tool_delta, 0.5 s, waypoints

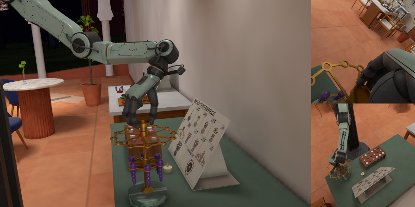R -58 302 991, 0 100 0, -86 0 -51, 39, tips 19 26 148, 31 84 150, 8 84 150, -14 51 67. Camera 594, -1 23 97, 100 5 0

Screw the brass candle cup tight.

R501500499500500500508t500495500i500504500m500504500r500499501
